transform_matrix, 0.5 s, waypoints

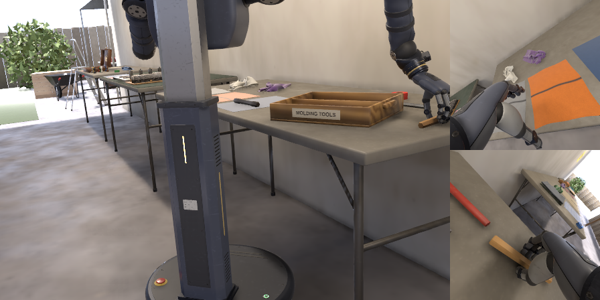R 91 -695 815, -1 0 -100, -52 -85 0, 27, tips 15 26 124, 21 68 126, 4 68 125, -12 68 122, -28 71 109. L 670 350 1022, 0 0 -100, -86 50 0, 96, tips 15 12 123, 21 -106 124, 4 -106 125, -13 -107 122, -28 -104 102. Base. Camera -1280 -552 1086, 90 35 -25, 34 -94 -8
right matrix: 0.851 -0.524 -0.006 0.091 -0.524 -0.851 0.004 -0.695 -0.007 0.000 -1.000 0.815; gripper: 0.027; thumb: 0.015 0.026 0.124; index: 0.021 0.068 0.126; middle: 0.004 0.068 0.125; ring: -0.012 0.068 0.122; little: -0.028 0.071 0.109
left matrix: -0.503 -0.864 0.000 0.670 -0.864 0.503 -0.001 0.350 0.001 0.000 -1.000 1.022; gripper: 0.096; thumb: 0.015 0.012 0.123; index: 0.021 -0.106 0.124; middle: 0.004 -0.106 0.125; ring: -0.013 -0.107 0.122; little: -0.028 -0.104 0.102
base: 0.000 0.000 0.000

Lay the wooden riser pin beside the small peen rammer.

right matrix: 0.852 -0.524 -0.006 0.092 -0.524 -0.852 0.006 -0.695 -0.008 -0.002 -1.000 0.813; gripper: 0.000; thumb: 0.018 0.055 0.113; index: 0.020 0.049 0.120; middle: 0.004 0.059 0.122; ring: -0.012 0.063 0.121; little: -0.027 0.064 0.109
left matrix: -0.503 -0.864 0.000 0.671 -0.864 0.503 -0.001 0.350 0.001 0.000 -1.000 1.022
base: 0.000 0.000 0.001
